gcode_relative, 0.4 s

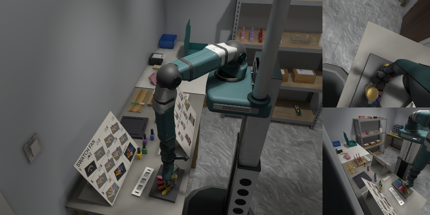R 268 239 89, -26 -54 -80, 35 72 -60, 46, tips 15 16 124, 23 78 125, 6 78 125. Base. Camera 105 1110 1193, 20 -77 -60, -97 -23 -3

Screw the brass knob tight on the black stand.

G91 G1 X-1.4 Y0.0 Z-0.3 A0.0 B-0.1 C48.1 S46.1
